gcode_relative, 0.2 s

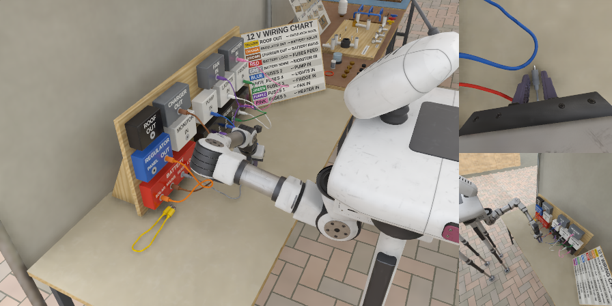R 672 -396 19, 11 -43 -90, -98 -21 -2, 24. Base. Camera 116 751 1051, 39 -69 -61, -88 -46 -4

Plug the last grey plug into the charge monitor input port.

G91 G1 X-0.2 Y-0.1 Z-0.9
